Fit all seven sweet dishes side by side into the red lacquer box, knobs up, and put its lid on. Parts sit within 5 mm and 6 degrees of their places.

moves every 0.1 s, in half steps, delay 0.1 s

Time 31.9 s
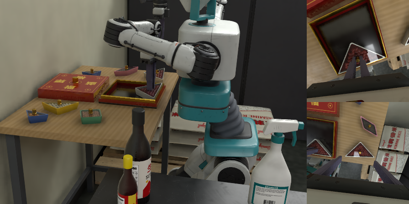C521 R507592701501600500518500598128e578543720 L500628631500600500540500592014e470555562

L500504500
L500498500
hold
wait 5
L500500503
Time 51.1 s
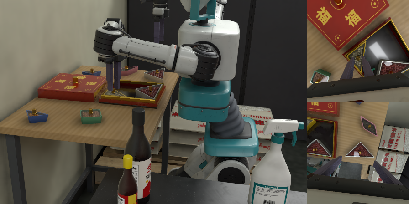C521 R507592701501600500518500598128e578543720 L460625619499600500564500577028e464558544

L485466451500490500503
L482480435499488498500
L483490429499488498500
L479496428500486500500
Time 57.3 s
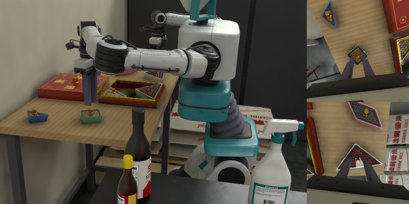C521 R507628705501600500535500594048e578571726 L445621566500600500534500594031e472559496

hold
R500500500
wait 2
R500502500
R501506502
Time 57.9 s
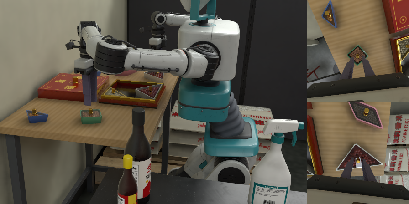C521 R506629705501600500535500594032e578571726 L445621566500600500534500594031e472559496

R501508502
R501508502498500501500
R502506499
R502504499
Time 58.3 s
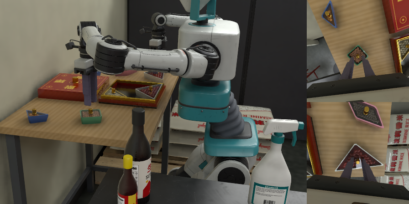C521 R507630705501600499535501594032e579571726 L445621566500600500534500594031e472559496

R500504500
hold
hold
R500500500500500500468
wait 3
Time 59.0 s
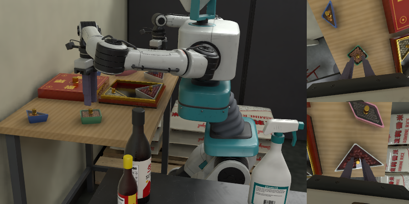C521 R507631705500600499535501594032e579571725 L445621566500600500534500594031e472559496

hold
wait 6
R498498501
R498494501
R500490500
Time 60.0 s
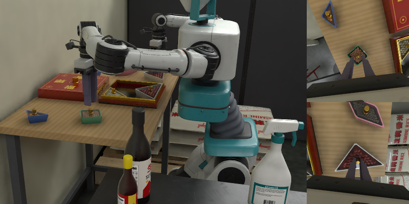C521 R507631705500600499535501594014e579571725 L445621566500600500534500594031e472559496

R500486500 L500500500
R500484500
R500480500
R502476499
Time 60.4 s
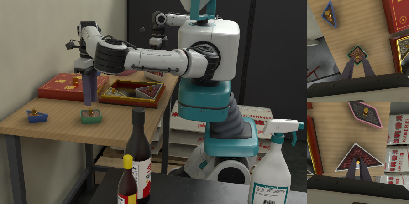C521 R507628705500600499535501594014e579571726 L445621566500600500534500594031e472559496

R502470499500498500500
R499466498500494500500
R498464497500488500500
R498464494500484500500
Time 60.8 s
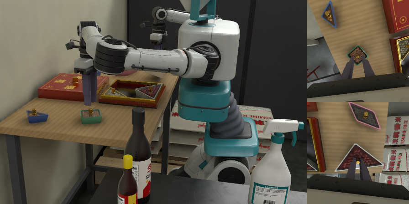C521 R507622705500600499533501594014e578571726 L445621566500600500534500594031e472559496

R495468484500480500500
R490476475500478500500
R487484470500478500500
R487488470500476500500
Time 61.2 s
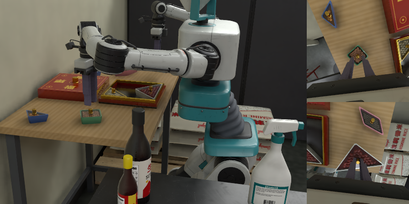C521 R506615702500600499519501598014e574570727 L445621566500600500534500594031e472559496

R487492470500476500500
R488494471500476500500
R489494473500476500500
R489494473500476500500
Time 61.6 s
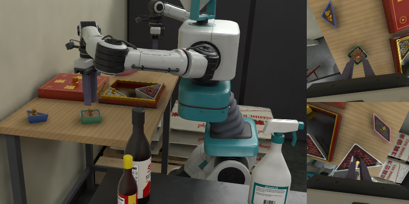C521 R503614695501600500500500600014e567570727 L445621566500600500534500594031e472559496

R488496471500476500500
R488498471500476500500e476490498
R489496473498476501500
R488496474498476501500
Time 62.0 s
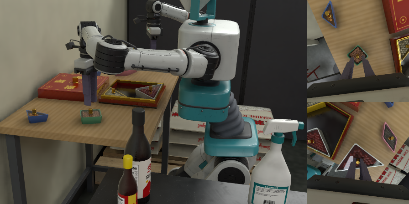C521 R500613689501600500481500598014e561568728 L445621566500600500534500594031e472559496

R489498476500476500500
R489498476500476500500
R488498474500476500500
R488498474500474500500
